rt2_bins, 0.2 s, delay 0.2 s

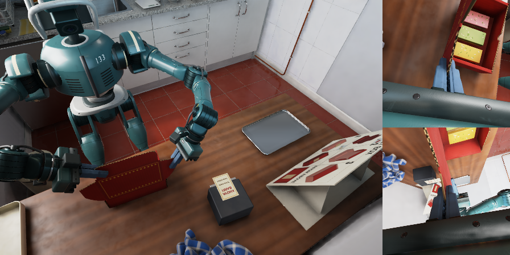R 569 -59 1088, 9 76 -64, -99 11 -1, 2. L 587 146 1006, 1 -57 -82, -100 0 0, 2. Base. Camera 963 12 1637, -58 32 -75, 47 88 1

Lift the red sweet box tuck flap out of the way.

0 133 128 128 129 128 135 255 128 128 128 128 128 128 255 128 128 128
